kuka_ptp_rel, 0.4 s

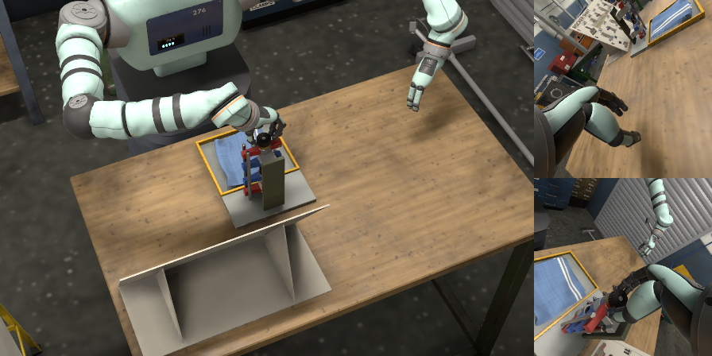R joints 98 39 -64 86 138 -82 -10, 473 42 200, 0 -1 -100, -18 98 -1, 34, tips 13 16 104, 17 62 106, 4 63 105. L joints 67 110 -77 98 158 -58 -51, 433 460 103, 0 0 -100, -64 77 0, 40, tips 13 -13 104, 18 -65 105, 3 -66 105. Torso joints 221. Base. Camera 1533 -394 1549, -56 24 -79, 40 92 -1

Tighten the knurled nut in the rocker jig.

R: PTP_REL {A1 1.37, A2 -9.14, A3 1.94, A4 -16.28, A5 18.58, A6 -24.77, A7 -19.46}
R: GRIP(33.9)
L: PTP_REL {A1 0.07, A2 0.15, A3 0.08, A4 0.36, A5 -0.27, A6 0.13, A7 0.29}
L: GRIP(40.3)
